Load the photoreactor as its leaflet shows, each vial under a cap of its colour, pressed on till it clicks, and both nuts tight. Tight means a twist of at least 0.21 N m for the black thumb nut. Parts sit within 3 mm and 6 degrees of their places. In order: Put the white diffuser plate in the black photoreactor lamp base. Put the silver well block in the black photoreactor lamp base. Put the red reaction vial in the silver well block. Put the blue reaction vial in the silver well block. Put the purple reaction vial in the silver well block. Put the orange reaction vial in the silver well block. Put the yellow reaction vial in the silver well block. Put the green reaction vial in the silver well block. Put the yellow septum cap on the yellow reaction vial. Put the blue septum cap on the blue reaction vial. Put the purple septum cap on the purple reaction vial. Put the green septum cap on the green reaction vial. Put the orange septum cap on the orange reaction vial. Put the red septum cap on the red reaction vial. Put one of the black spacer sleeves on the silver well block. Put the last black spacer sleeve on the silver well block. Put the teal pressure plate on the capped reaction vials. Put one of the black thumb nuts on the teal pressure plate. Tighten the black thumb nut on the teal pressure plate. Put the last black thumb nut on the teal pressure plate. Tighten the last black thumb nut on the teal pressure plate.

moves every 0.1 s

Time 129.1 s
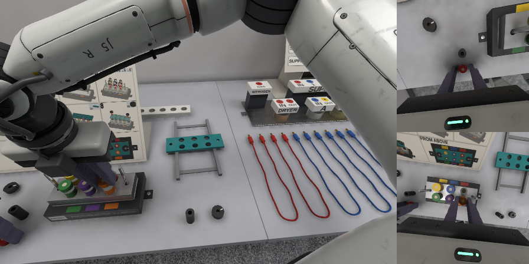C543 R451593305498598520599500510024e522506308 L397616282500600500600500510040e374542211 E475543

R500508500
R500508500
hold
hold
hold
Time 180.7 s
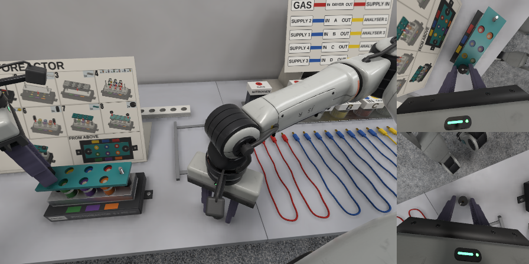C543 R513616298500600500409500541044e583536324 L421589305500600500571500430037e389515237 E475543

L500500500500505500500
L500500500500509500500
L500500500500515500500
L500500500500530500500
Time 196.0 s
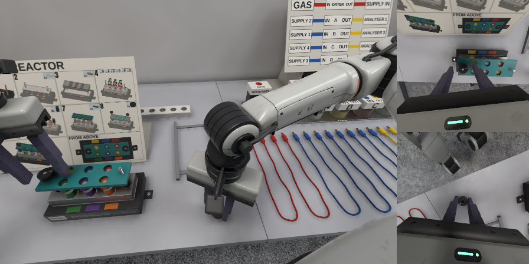C543 R512613298500600500408500540029e582535324 L421587305500600500596500527060e386530239 E475543

R473456508500491500500e477475503 L482470494e497485490
R461452512500487500500e465473504 L465473488e491488480
R452453514500482500500e456476503 L453489482e485498472
R447458515500478500500 L450509478
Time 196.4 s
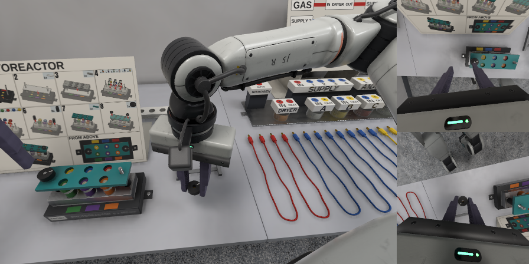C543 R497593303500600499402500522029e568525325 L408577300500600501596500527060e382526231 E475543

R443464516500472500500 L455526481
R441469516500469501500 L464534486
R440481517501471501500 L478530492
R442494517501477501500 L489521496
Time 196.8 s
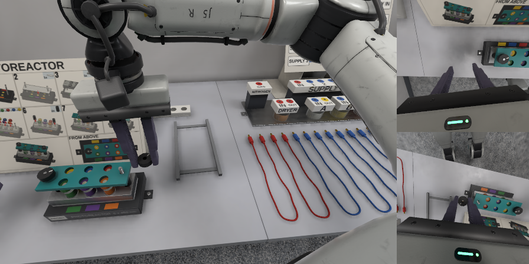C543 R471580309501600499402501479029e544521323 L392590294500600500596499527060e377533221 E475543

R456506513501485501500 L496511499
R474512508501493501500
R489510505502497501500
R497505502501499501500
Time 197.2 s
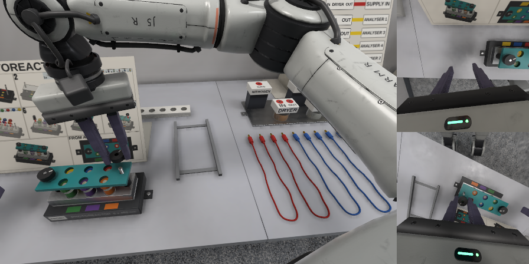C543 R458583313501600499407501464029e532523320 L391592293500600500596500527060e376534220 E475543

hold
hold
hold
hold
hold
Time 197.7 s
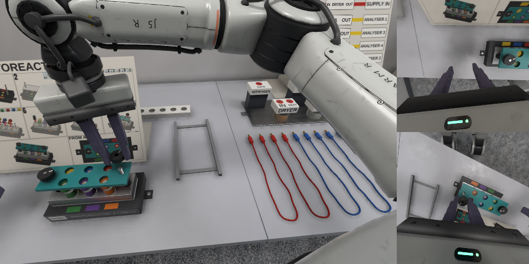C543 R458583313500600500407500464029e532523321 L391592293500600500596500527060e376534220 E475543

R503500493
R505501486
R503502490
R501503496
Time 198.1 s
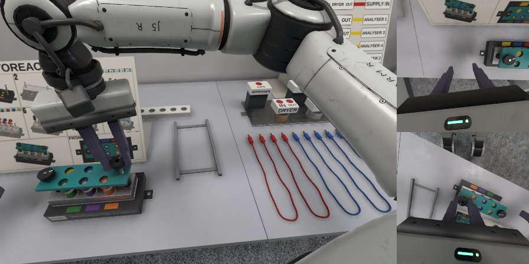C543 R459584309500600500407500464029e533523321 L391592293500600500596500527060e376534220 E475543

R500505499
R500506500
R500506500
R500506500
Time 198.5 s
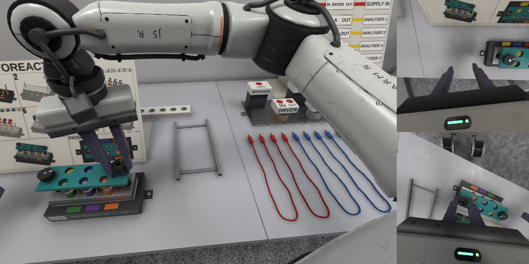C543 R459586309500600500407500464029e533524321 L391592293500600500596500527060e376534220 E475543

R500506500
R500505500
R500503500
hold
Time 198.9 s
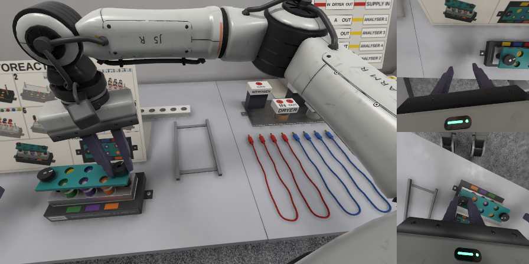C543 R459588309500600500407500464029e533525322 L391592293500600500596500527060e376534220 E475543

hold
R500500500500522500500e501494499
R500500500500543500500
R500500500500550500500
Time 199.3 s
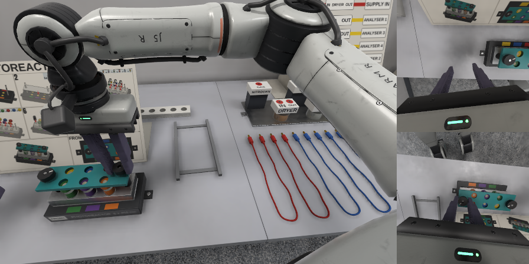C543 R459588309500600500400500505029e533524321 L391593293500600500596500527060e376534220 E475543

R500500500500550500500
R500500500500551500500
R500500500500551500500
R500500500500551500500e500490497
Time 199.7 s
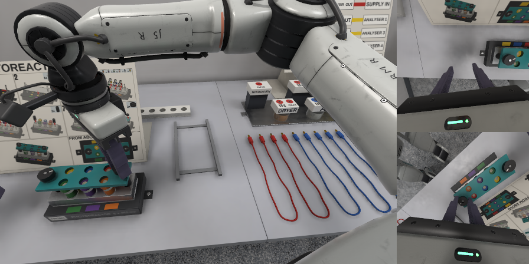C543 R459588309500600500431500573029e534521321 L391593293500600500596500527060e376534220 E475543

R500500500500551500500
R500500500500551500500
R500500500500551500500
R500500500500551499500
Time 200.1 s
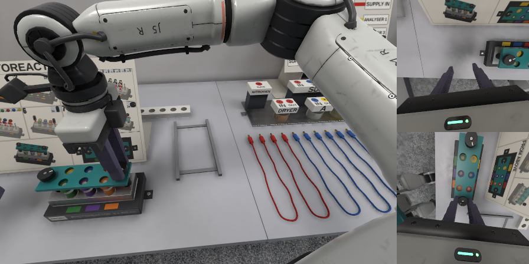C543 R459588309500600500502500600029e534517319 L391592293500600500596500527060e376534220 E475543

R500500500500551499500
R500500500500551500500e499488495
R500500500500551500500
R500500500500551500500
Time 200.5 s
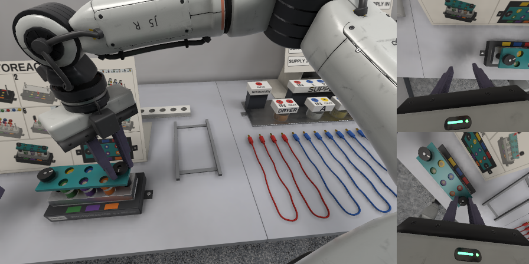C543 R459588309500600500571500570029e533513318 L391592293500600500596500527060e376534220 E475543

R500500500500551500500
R500500500500551500500
R500500500500551500500
R500500500500551499500
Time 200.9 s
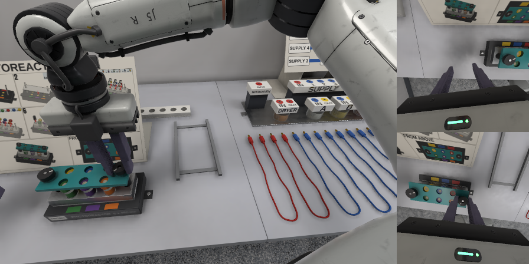C543 R459588309500600500600500501029e533509316 L391592293500600500596500527060e376534220 E475543

R500500500500550499500e497486491
R500499500500551500500
R500499500500551499500
R500499500500551499500
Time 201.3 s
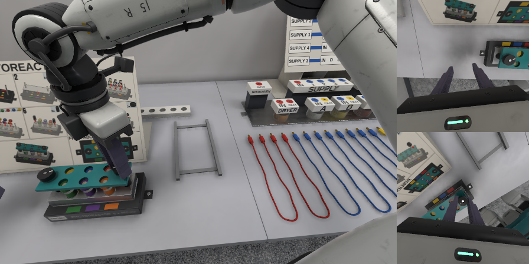C543 R459588309500600500573500431029e532503312 L391592293500600500596500527060e376534220 E475543

R500499500500547499500
R500499500500530499500
hold
hold
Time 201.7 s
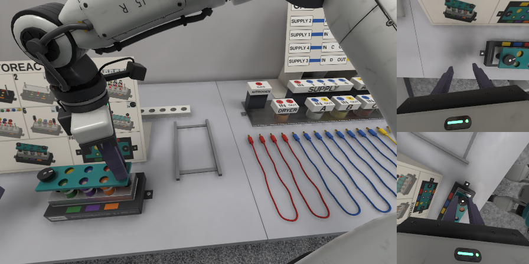C543 R459588309500600500544500410029e531500309 L391592293500600500596500527060e376534220 E475543

hold
R500499500500498500515
R500499500500496500508
R500500500500492500500
R500500500500485500500
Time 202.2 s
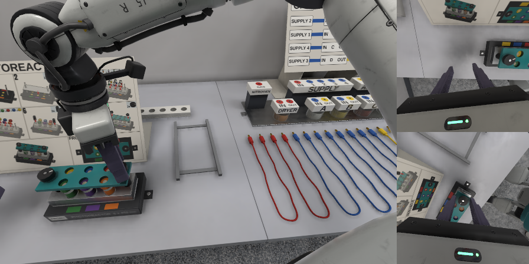C543 R459588309500600500549500413043e531501310 L391592293500600500596500527060e376534220 E475543

R501501500500470500500
R500500501500456500500
R500500500500449500500
R500500500500448500500
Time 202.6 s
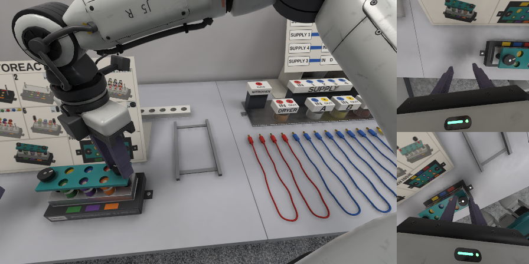C543 R459588309500600500590500455037e533505313 L391593293500600500596500527060e376534220 E475543

R500501500500448500500
R500500500500448500500
R500500500500448500500
R500500500500448500500
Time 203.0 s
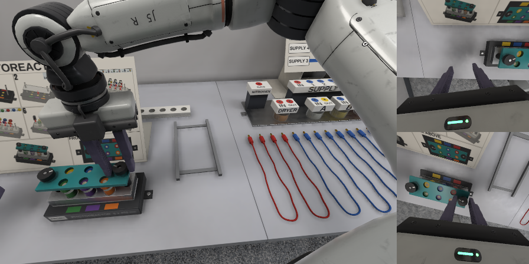C543 R459588309500600500595500532037e533510316 L391593293500600500596500527060e376534220 E475543

R500500500500448500500e500508504
R500500500500448500500
R500500500500448500500
R500501500500448500500
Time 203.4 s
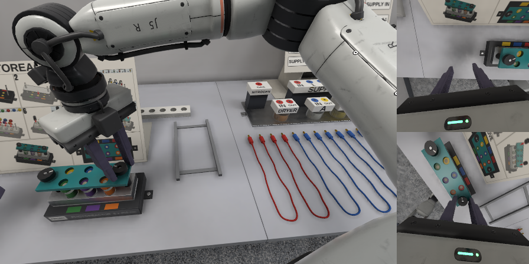C543 R459588309500600500544500590037e533515318 L391593293500600500596500527060e376534220 E475543

R500500500500448500500
R500500500500447500500
R500500500500447500500
R500500500500448500500
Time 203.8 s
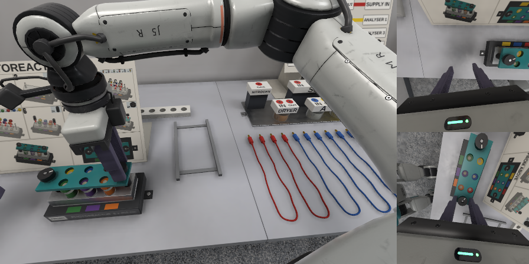C543 R459588309500600500467500594037e533519320 L391593293500600500596500527060e376534220 E475543

R500500499500448500500e500504501
R500500500500448500500
R500500500500448500500
R500500500499448500500
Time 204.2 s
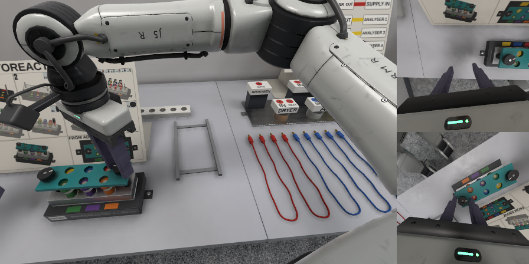C543 R459588309500600500410500543037e534522321 L391592293500600500596500527060e376534220 E475543

R500501500500448499500
R500500500500448500500
R500500500500448500500
R500500500500448500500
